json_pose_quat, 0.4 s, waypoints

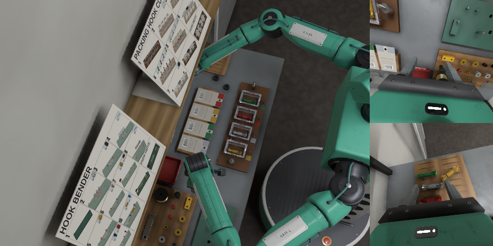R 727 -324 35, -1 -71 -71, -100 1 0, 70. L 561 281 118, 0 0 -100, -1 100 0, 74. Base. Camera 387 742 1755, 17 -38 -91, -95 -31 -4
{"right": {"position": [0.727, -0.324, 0.035], "rotation": [0.272, 0.650, -0.656, 0.268], "gripper": 0.070}, "left": {"position": [0.561, 0.281, 0.118], "rotation": [0.000, 0.006, -1.000, 0.002], "gripper": 0.074}, "base": [0.000, 0.000, 0.000]}

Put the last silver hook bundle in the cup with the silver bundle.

{"right": {"position": [0.726, -0.321, 0.017], "rotation": [0.274, 0.645, -0.662, 0.266]}, "left": {"position": [0.561, 0.282, 0.118]}}
